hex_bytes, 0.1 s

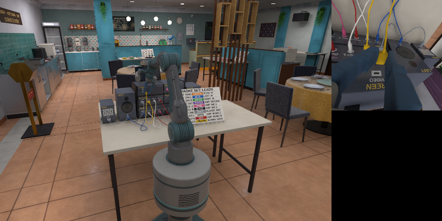R -172 447 1588, -31 94 15, -92 -26 -29, 18. Base. Camera 1511, 0 36 93, 100 1 0

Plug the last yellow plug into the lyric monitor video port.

79F7F68367F08157E0FFF800800800
